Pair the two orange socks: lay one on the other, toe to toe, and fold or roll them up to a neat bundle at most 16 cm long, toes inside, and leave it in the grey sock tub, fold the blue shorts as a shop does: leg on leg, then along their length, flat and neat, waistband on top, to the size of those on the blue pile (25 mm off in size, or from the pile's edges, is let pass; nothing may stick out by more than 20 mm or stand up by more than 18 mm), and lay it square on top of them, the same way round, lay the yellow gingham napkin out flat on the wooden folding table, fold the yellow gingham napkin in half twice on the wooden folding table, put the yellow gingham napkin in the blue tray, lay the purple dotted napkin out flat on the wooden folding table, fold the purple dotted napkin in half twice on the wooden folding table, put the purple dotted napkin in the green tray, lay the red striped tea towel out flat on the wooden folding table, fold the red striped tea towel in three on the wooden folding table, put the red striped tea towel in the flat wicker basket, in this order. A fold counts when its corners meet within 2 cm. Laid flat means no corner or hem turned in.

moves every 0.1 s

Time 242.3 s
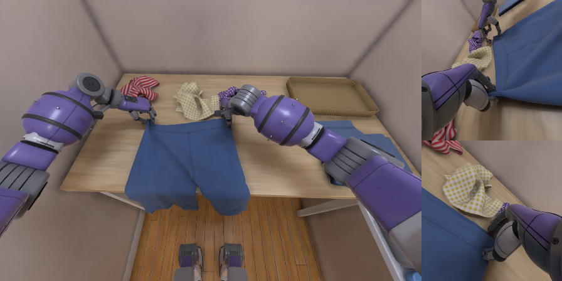C557 R516623355500600500479500598042t515518624i524576626m506575625r490540566e579573282 L436619347500600500409500458000t517456622i524443625m505446624r490457556e404571268 E500557

hold
Rt500500501
hold
Rt500502500i500496499m500498500
R501501499t500508500i500490500m500492500
Rt500512500i500487500m500488500
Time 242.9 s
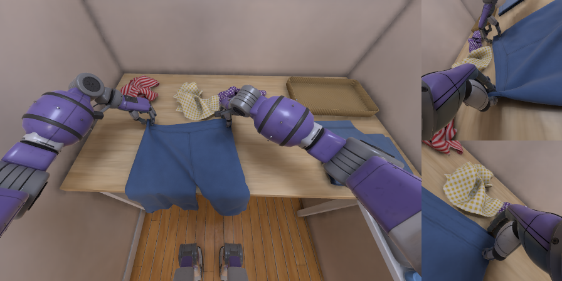C557 R517623355500600500479500598036t516520625i524571625m506572625r490540566e579573282 L436619347500600500409500458000t517456622i524443625m505446624r490457556e404571267 E500557

R501501499t499512500i500488500m500488500
R500501499t499512499m500493500 Lm500508496
R500501499t499506499i499495500m500495500
R501501499t500506499m500497500
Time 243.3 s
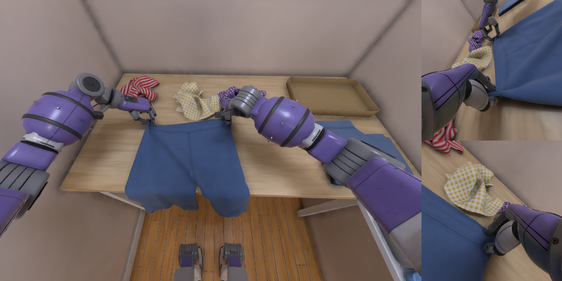C557 R517623355500600500479500598014t515531625i524560626m506560625r490540566e579574282 L436619347500600500409500458000t517456622i524443625m506446624r490457556e404571267 E500557

R501501499t501507498i499496499m500497499
Rt502519494i498490496m499492496r500500497
Rt503526489i498486494m499488494
Rt502519492i499491496m500492496r500500497
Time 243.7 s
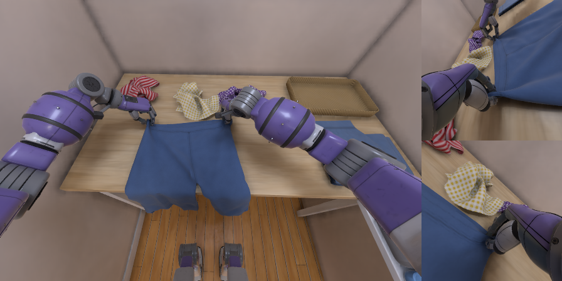C557 R517623354500600500479500598000t516541622i523554624m506554623r490541564e580574281 L436619347500600500409500458000t517456622i524443625m506446624r490457556e404571267 E500557

Rt501513495i499493497m500495498r500500497
Rt501511496i498494498m500496499
R500500501t501515494i498491497m499494497r500500497
R500499501m499493497r500501497
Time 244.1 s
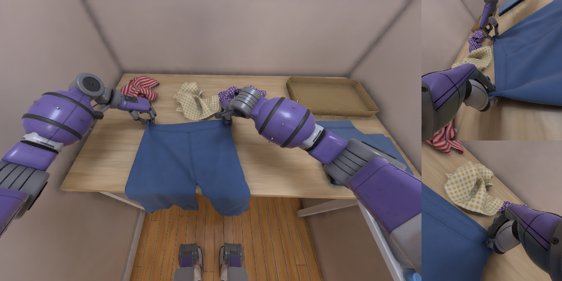C557 R517623354500600500479500598000t516541622i523555624m506554623r490541560e580574281 L436619347500600500409500458000t517456622i524443625m506446624r490457556e404571268 E500557

Rt501516494i498490497
R500498500m500493497r500501497
Rt502517493i498490496
Ri498489496m500493497r500501498
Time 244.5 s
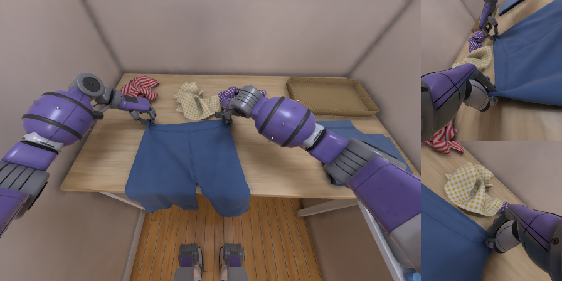C557 R517622354500600500479500598000t516541623i523554625m506553624r490542557e580573281 L436619347500600500409500458000t517456622i524443625m506446624r490457556e404571267 E500557

Rt502518493r500501499
hold
Rm499492496
R500498500t502519492i498489495 L500498499
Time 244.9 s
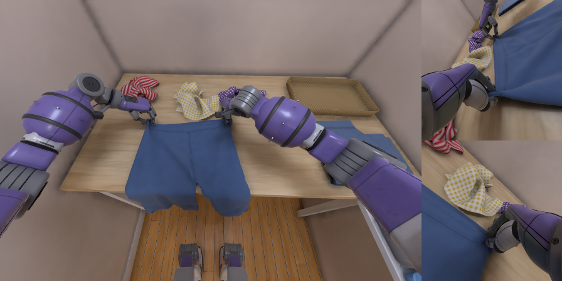C557 R517622354500600500479500598000t516541623i523554625m506553624r490543556e580573281 L436619347500600500409500458000t517456622i524443625m506446624r490457556e404571267 E500557

R501494499 L500495498
R502489497501500500500 L501492498500500499500
R502485496502500501500 L502489497501500499500
R502483496502500501500i497489496 L503487497501500499500
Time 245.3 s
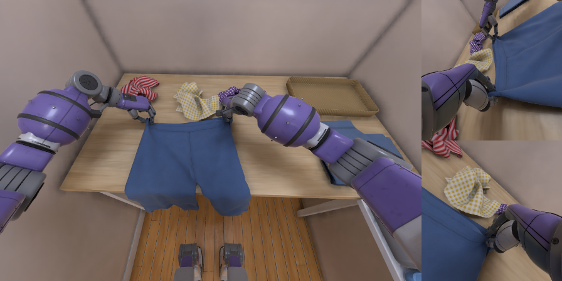C557 R517618353500600502479498598000t515541623i524553625m505552624r490543556e582573281 L437615346501600501409501458000t517456622i524443625m506446624r490457556e403571266 E500557

R503483495 L502487497500500498500
R503483496501500500500 L502488497500500498500
R502482496502500500500e508492501 L503487497
R503480495502500500500m500492496 L504485496501500498500
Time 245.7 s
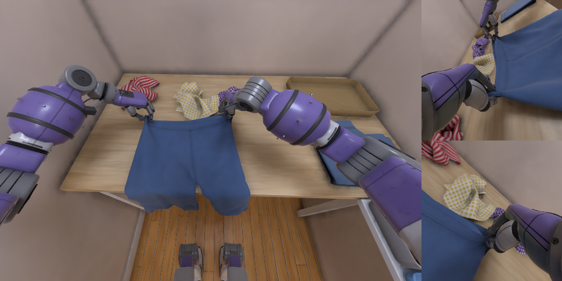C557 R519611351499600504479496598000t515541623i523553625m505552624r490543556e585570281 L438610345503600501410503458000t517456622i524443625m506446624r490457556e401570265 E500557

R505478493502500500500 L504481496
R508476492502500501500 L506479494501500498500
R511473491503500501500 L509474494501499497500
R512472490503500501500i498489495 L510473492501499496500
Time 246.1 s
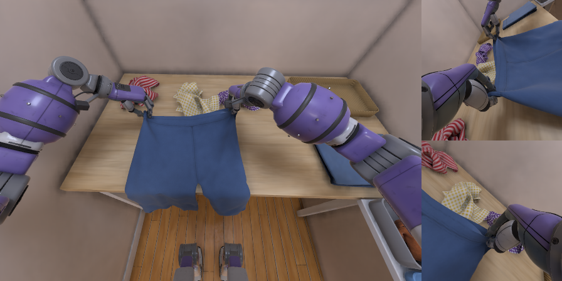C557 R522600348498600508480492598000t515541623i523553625m505551624r490543556e590567279 L441601343507600503410507457000t517456622i524443625m506446624r490457556e399568264 E500557

R512471489503500501500 L510471492502499497500
R512470489503500500500 L510471492502499497500
R513470489503500500500 L511470493501499496500
R514470488503500501500 L511470493501499496500e494491500
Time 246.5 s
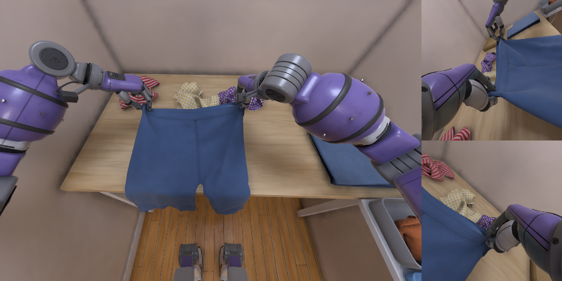C557 R527588343497599513480487597000t515541623i524553625m505552624r490543556e597563277 L446588339511599506411513456000t517456622i524443625m506446624r490457556e396566262 E500557

R514470489503500501500 L511470493501500497500
R514470489503500500500e516483495 L510470492501500497500
R513471489503500500500 L510471492501499496500
R514470488504500501500 L510470492502499496500
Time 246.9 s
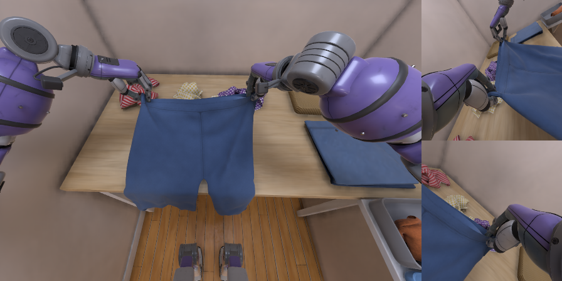C557 R533575339496598518480481596000t515541623i524553625m505551624r490543556e604556274 L450575336516598508412518455000t517456622i524443625m506446624r490457556e394563263 E500557

R513471488503500501500 L511470493502499497500
R513470488503500501500 L511470493501499497500
R513470489503500501500 L510470492501499496500
R512475490503500500500 L508475493
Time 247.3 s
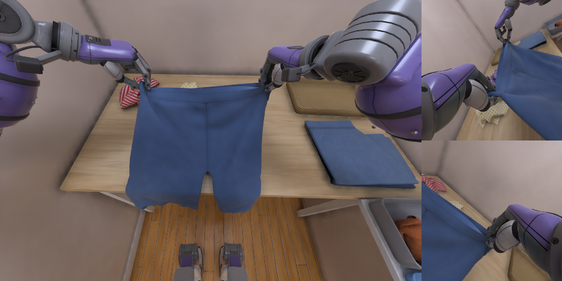C557 R538562334495597523480476595000t515541623i524553625m505551624r490543556e610551270 L455562333521597511414523455000t517456622i524443625m506446624r490457556e393560264 E500557

R509480492502500500500 L506480495501500498500
R505489496 L504489498
R502495499 L501496499500500499500
R501499500500500500500 L500499500
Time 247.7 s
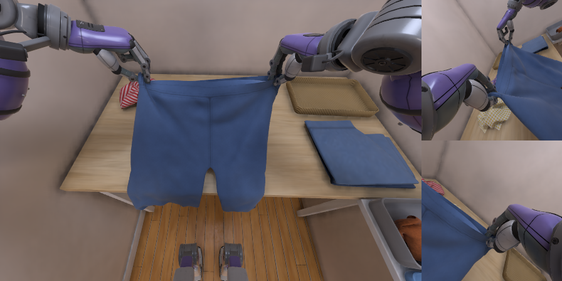C557 R541557331495597525480474595000t515541623i524553625m505551624r490543556e612548269 L457557331522597512415526455000t517456622i524443625m506446624r490457556e394559266 E500557

hold
L500500500
hold
B499500500
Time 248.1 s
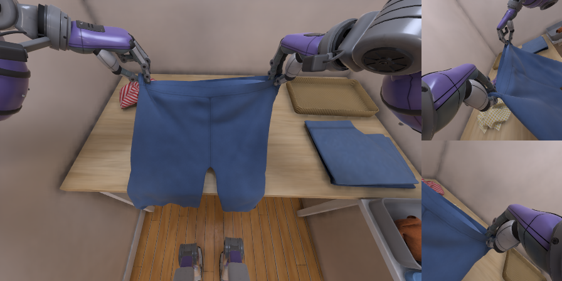C557 R541557331495597525480474595000t516541623i524553625m505551624r490543556e612548269 L457557331523597512415526455000t517456622i524443625m506446624r490457556e394559266 E500557

B493500500
B483500500
B471500500
B460500499
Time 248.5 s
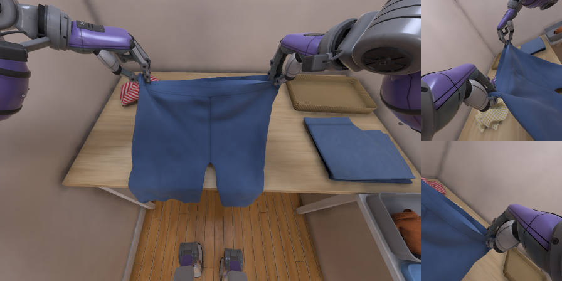C557 R541557331495597525480475595000t516541623i524553625m505551624r490543556e612548268 L457557331523597512415526455000t517456622i524443625m506446624r490457556e394559265 E500557

B450499499
B442499499
B438499499
R500499499 B435500499
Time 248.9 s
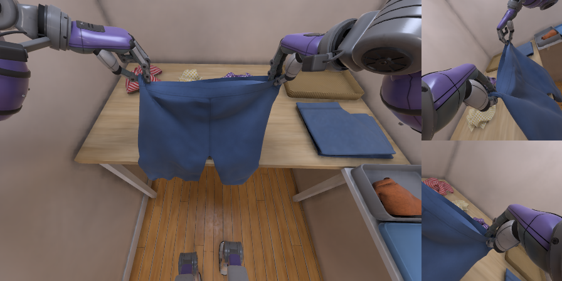C557 R541557331495597525480474595000t516541623i524553625m505551624r490543556e612548269 L457557332523597512415526455000t517456622i524443625m506446624r490457556e394559266 E500557

B434500499
B435500499
B438499499
B443499499
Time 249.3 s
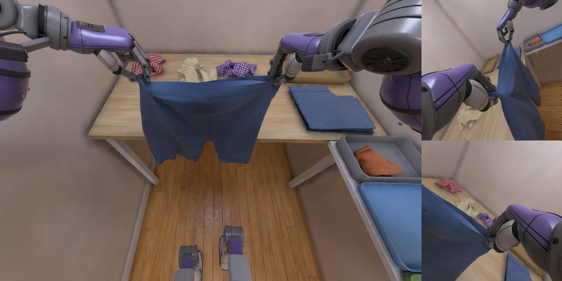C557 R541557332495597525480474595000t516541623i524553625m505551624r490543556e612548269 L457557332523597512415526455000t517456622i524443625m506446624r490457556e394559266 E500557

B449499499
B457500500
B467500500
B479500500
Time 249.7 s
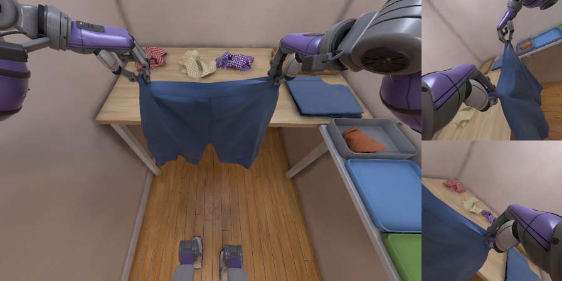C557 R541556332495597526480474594000t515541623i524553625m505551624r490543556e612548270 L457557332523597512415526455000t517456622i524443625m506446624r490457556e394559267 E500557

B491500500
hold
hold
hold
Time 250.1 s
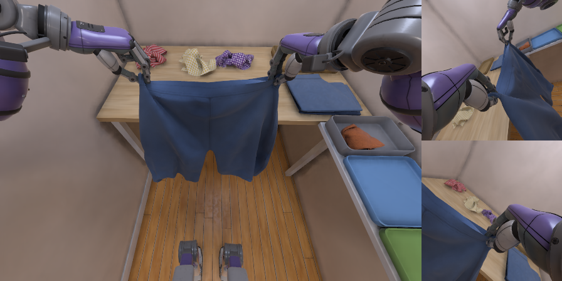C557 R541557331495597525480474595000t516541623i524553625m505551624r490543556e612548268 L457557331523597512415526455000t517456622i524443625m506446624r490457556e394559265 E500557

hold
hold
hold
hold
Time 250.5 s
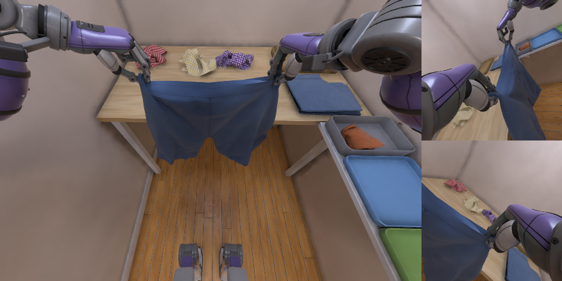C557 R541557332495597525480474595000t516541623i524553625m505551624r490543556e612548269 L457557332523597512415526455000t517456622i524443625m506446624r490457556e394559266 E500557

R500500500 L500500500
hold
E500492
E500476
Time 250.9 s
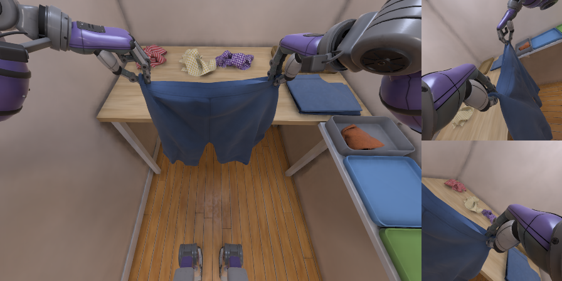C557 R541557332495597525480474595000t515541623i524553625m505551624r490543556e612548269 L457557331523597512415526455000t517456622i524443625m506446624r490457556e394559266 E500557

E500463
E500465
hold
hold
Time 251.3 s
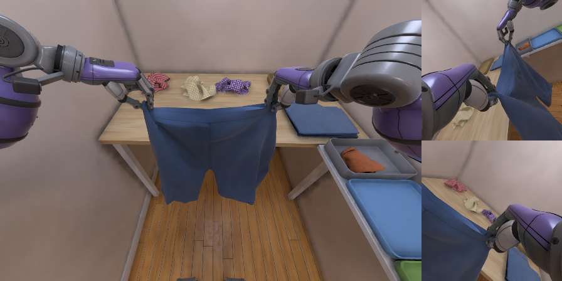C549 R541560329495597525480474595000t515541623i524553625m505551624r490543556e612550267 L457560329523597512415526455000t517456622i524443625m506446624r490457556e394562264 E500549

hold
hold
hold
hold
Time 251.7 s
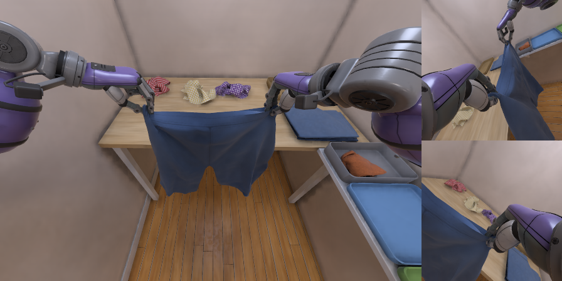C548 R541560329495597525480474595000t515541623i524553625m505551624r490543556e612551267 L457560329523597512415526455000t517456622i524443625m506446624r490457556e394562263 E500549

hold
hold
hold
hold
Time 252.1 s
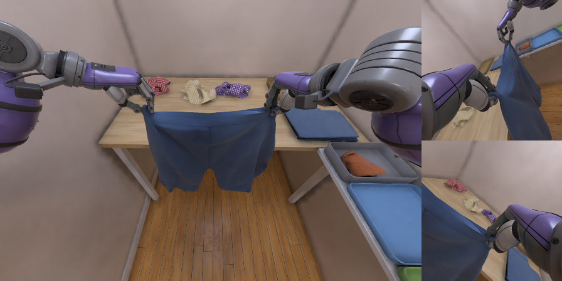C548 R541560329495597525480474595000t515541623i524553625m505551624r490543556e612551267 L457560329523597512415526455000t517456622i524443625m506446624r490457556e394562263 E500549

hold
hold
hold
hold
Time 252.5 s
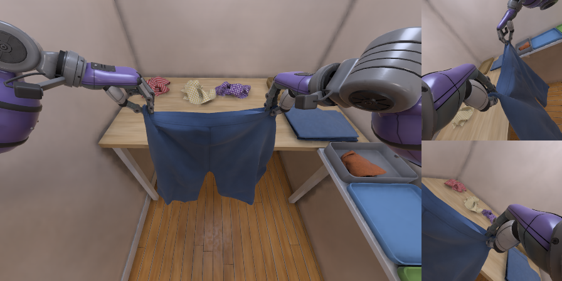C548 R541560329495597525480474595000t515541623i524553625m505551624r490543556e612551267 L457560329523597512415526455000t517456622i524443625m506446624r490457556e394562263 E500549

hold
hold
R500507500499500500500 L499507500
R500516501497500499500 L499517501499500501500
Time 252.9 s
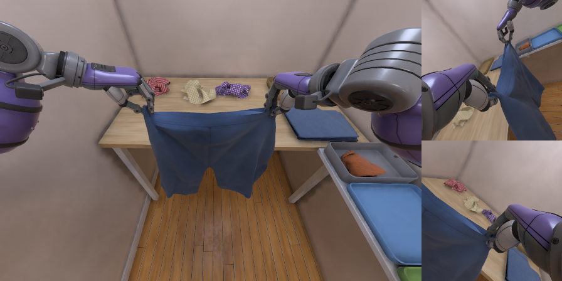C548 R541561329495597525480475595000t515541623i524553625m505551624r490543556e612551266 L457561329523597512415526455000t517456622i524443625m506446624r490457556e394562263 E500549

R500526503495500499500 L500527502499501502500
R501533504494500499500 L500533503499501503500
R501537504493500498500 L500537503498501503500
R500537504493499498500 L499537503498501503500
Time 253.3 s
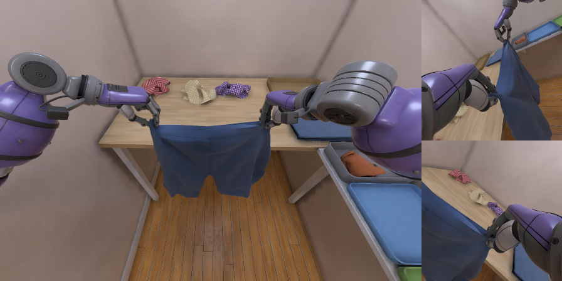C548 R541574330497599516480484597000t516541623i524553625m505551624r490543556e611556265 L457575330519598510413522455000t517456622i524443625m506446624r490457556e395567260 E500549

R500536504494499499500 L498536502499501503500
R500536503494500499500 L498536502499501503500
R501536503493500498500 L499536502499501503500
R500535504493500498500 L499535502499501503500
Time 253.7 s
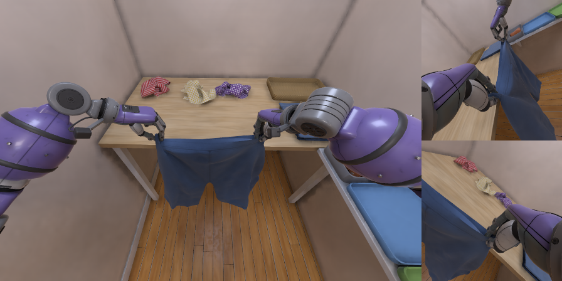C548 R541591332499600506479494597000t516541623i524553625m505551624r490543556e609561265 L457591331516599507412517457000t517456622i524443625m506446624r490457556e396571258 E500549

R501528504495500499500e496506501 L499528502499501503500
R501521502497500499500 L499520502
R501511501 L499510501
R501503500 L499503500500500501500
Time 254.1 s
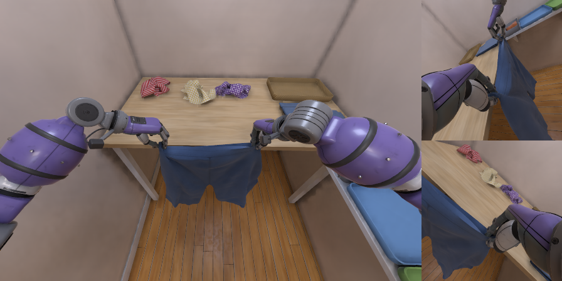C548 R541600332500600500478500598000t516541623i525553625m505551624r490543556e607564265 L456600332513599506411515458000t517456622i524443625m506446624r490457556e398574256 E500549

R501499500500500500500
hold
hold
hold
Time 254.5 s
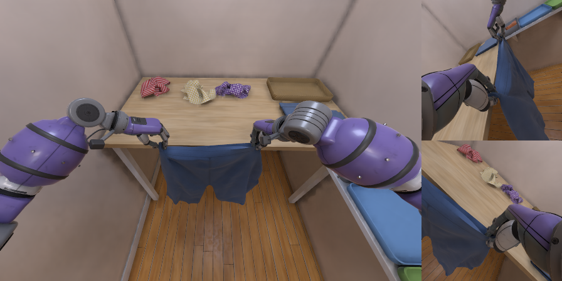C548 R541600332500600500478500598000t516541623i525553625m505551624r490543556e607564265 L457600332513599506410514458000t517456622i524443625m506446624r490457556e398574257 E500549

E500508
E500524
E500537
E500534
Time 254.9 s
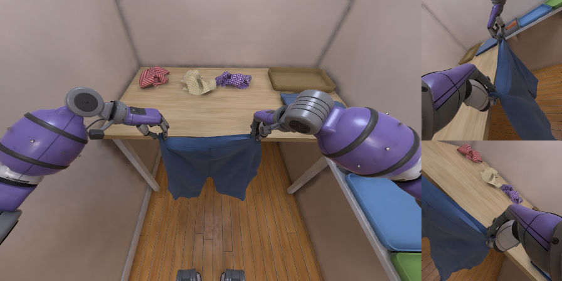C553 R541599333500600500478500598000t516541623i525553625m505551624r490543556e607562266 L457599333513599506410514458000t517456622i524443625m506446624r490457556e398573258 E500553

hold
hold
hold
hold
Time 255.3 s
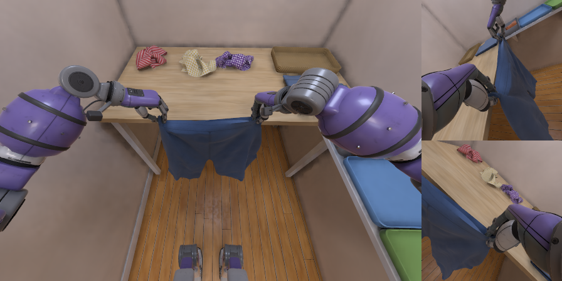C557 R541597335500600500478500598000t516541623i525553625m505551624r490543556e607561267 L457598334513599506410514458000t517456622i524443625m506446624r490457556e398571259 E500557

hold
hold
hold
hold
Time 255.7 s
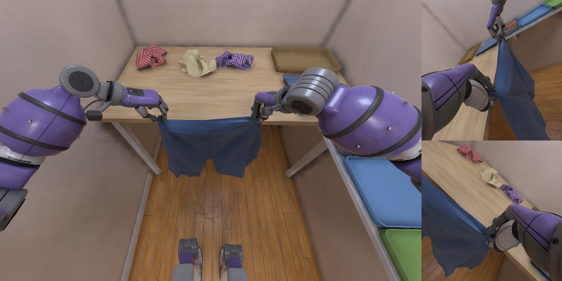C557 R541597335500600500478500598000t516541623i525553625m505551624r490543556e607561267 L457598334513599506410514458000t517456622i524443625m506446624r490457556e398571259 E500557

hold
B503500500
B511500500
B522500500
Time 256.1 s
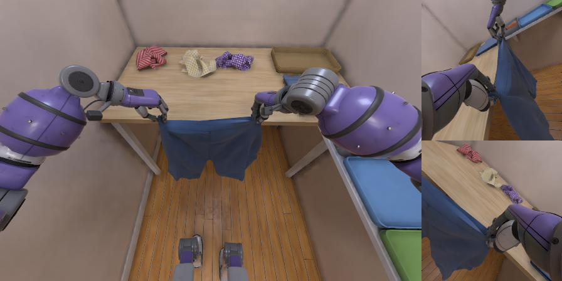C557 R541597335500600500478500598000t516541623i525553625m505551624r490543556e607561268 L457597334513599506410514458000t517456622i524443625m506446624r490457556e398571260 E500557

B534500500
B545501500
B553501500
B559501500
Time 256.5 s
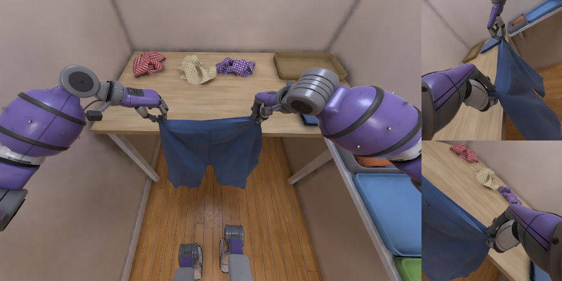C557 R541597335500600500478500598000t516541623i525553625m505551624r490543556e607561267 L457597334513599506410514458000t517456622i524443625m506446624r490457556e398571259 E500557

B564500501
B565500501
B566501500
B565501500
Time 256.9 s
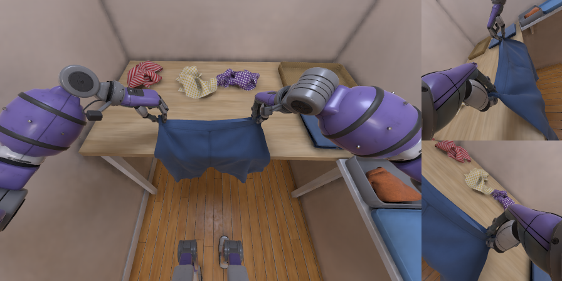C557 R541597335500600500478500598000t516541623i525553625m505551624r490543556e607561267 L456597334513599506410514458000t517456622i524443625m506446624r490457556e398571259 E500557

B559501500
B552501500
B546500500
B536500500
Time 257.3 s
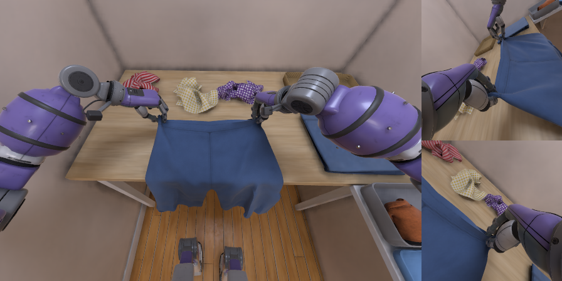C557 R541597334500600500478500598000t516541623i525553625m505551624r490543556e607561267 L457598334513599506410514458000t517456622i524443625m506446624r490457556e398571259 E500557

B525500500
B514500500
hold
hold
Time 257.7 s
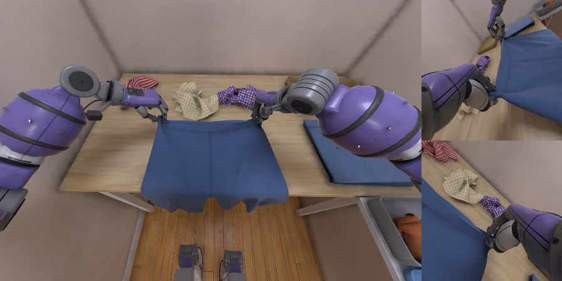C557 R541597334500600500478500598000t516541623i525553625m505551624r490543556e607561266 L457598334513599506410514458000t517456622i524443625m506446624r490457556e398571259 E500557

hold
hold
hold
hold
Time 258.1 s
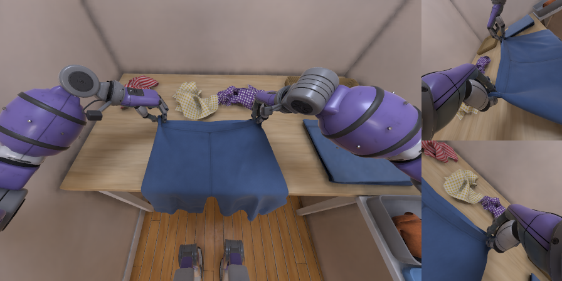C557 R541597334500600500478500598000t516541623i525553625m505551624r490543556e607561267 L457597334513599506410514458000t517456622i524443625m506446624r490457556e398571259 E500557

hold
R500500500 L500500500
hold
hold
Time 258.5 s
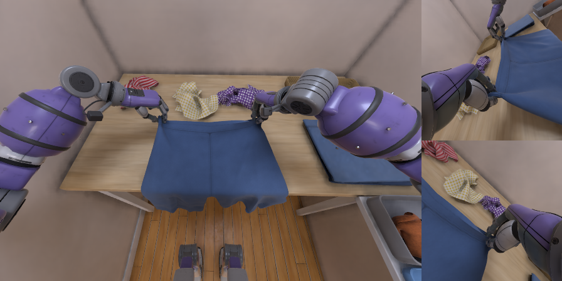C557 R541598334500600500478500598000t516541623i525553625m505551624r490543556e607561267 L457598334513599506410514458000t517456622i524443625m506446624r490457556e398571259 E500557

hold
hold
R501502504499500500500 L499501503500501500500
R501505508498500500500 L499505507500502501500
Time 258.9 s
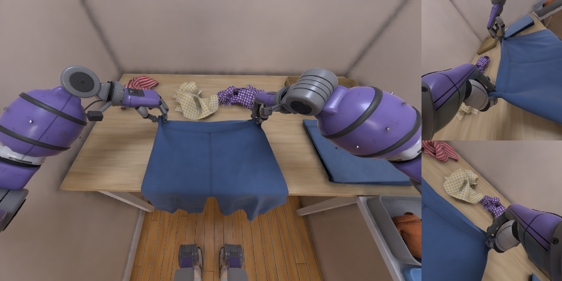C557 R541598335500600499478501598000t516541623i525553625m505551624r490543556e607561267 L457598334513599506410514458000t517456622i524443625m506446624r490457556e398571259 E500557

R501509512497500499500 L499509511499503501500
R502512515497500499500 L499512514499503502500
R502513517496500499500 L499513515500503502500
R502513517496500499500 L499513514500503502500
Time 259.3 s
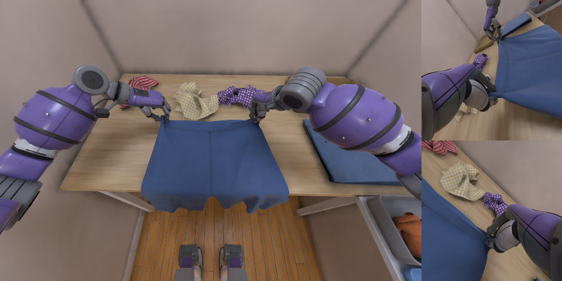C557 R541603340501600494478506597000t516541623i525553625m505551624r490543556e603563270 L457603339511599505408512462000t517456622i524443625m506446624r490457556e402572264 E500557

R502513518496500499500 L499513515499504502500
R503513518497501499500 L499513515499504502500
R503513516496501499500 L499512514500503502500
R502512514496500499500 L498512512500503502500
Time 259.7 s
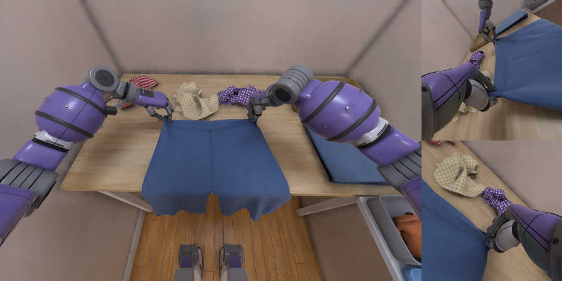C557 R541609347502599487479513597000t516541623i525553625m505551624r490543556e598565275 L457609345509600503406509467000t517456622i524443626m506446624r490457556e407573269 E500557

R502511512497500499500 L498511510500504502500
R503511510497500499500 L498510507500504503500
R502510508497500499500 L498509506500504503500
R502510508497500499500 L499509505499504503500
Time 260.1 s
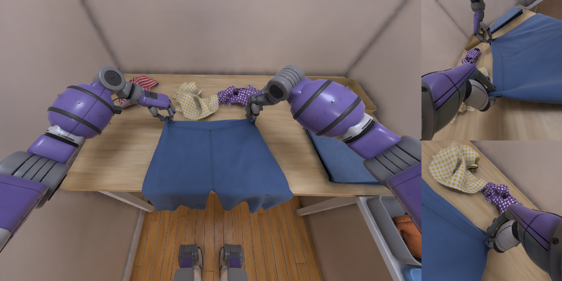C557 R541615351503598482479518596000t516541623i525553625m505551624r490543556e594566278 L456614348506600502404506473000t517456622i524442626m506446624r490457556e411573273 E500557

R502510508497500499500 L498508505499504503500
R502510508497500499500 L498509505500504503500
R502510509497501499500 L498509505500504503500i497513495
R502509509498501498500 L497508505500503503500
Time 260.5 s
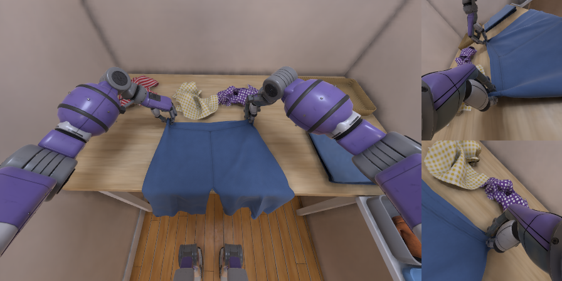C557 R541619353504597477479523595000t516541623i525553625m505551624r490543556e589566281 L456618350503600500402503479000t517456622i524442626m506446624r490457556e414572277 E500557

R502507507498500499500 L497507505500503503500
R503505505 L498505504
R503502503 L498502502
R503501502500500499500 L498500501500500501500
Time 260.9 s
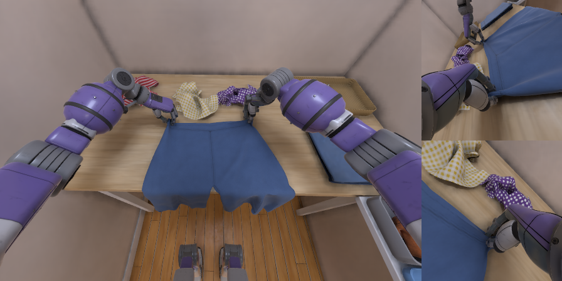C557 R541622355505597475479526594000t516541623i525553625m505551624r490543556e587567282 L456621351501600500402501482000t517456622i524442626m506446624r490457556e416572279 E500557

hold
hold
hold
hold
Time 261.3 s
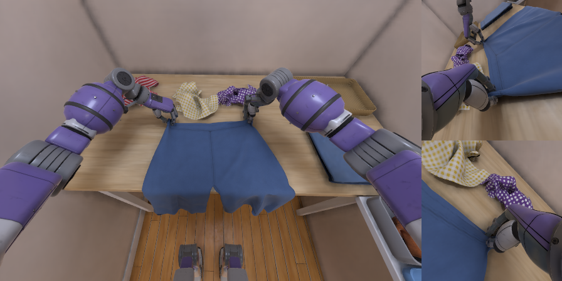C557 R541622355505597474479526594000t516541623i525553625m505551624r490543556e587567283 L456621351500600500402500482000t517456622i524442626m506446624r490457556e416572279 E500557

hold
hold
hold
hold
